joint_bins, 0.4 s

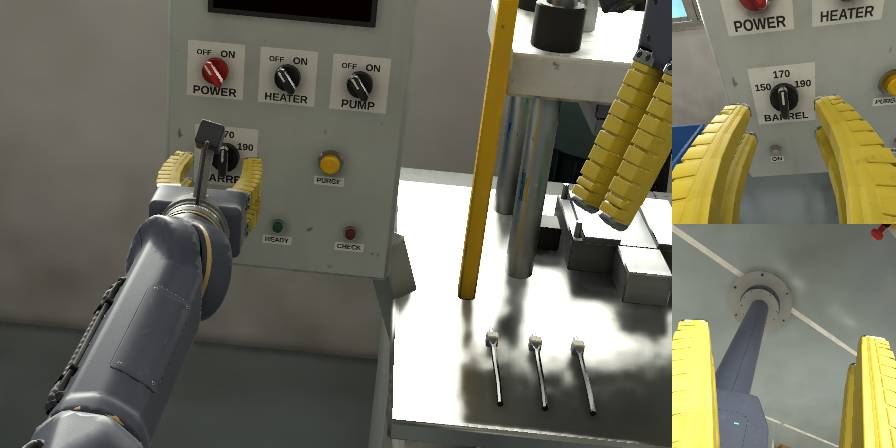R joints 109 32 -72 117 -112 135 -144, 429 -124 1287, 0 0 -100, 8 -100 0, 110. L joints 61 11 -47 57 -165 13 -156, 957 52 1118, 91 -42 0, -42 -91 0, 54. Camera -144 385 1571, 84 -37 -40, -37 -93 8

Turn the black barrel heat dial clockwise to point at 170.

128 128 128 128 128 128 128 255 99 137 162 180 136 163 108 140
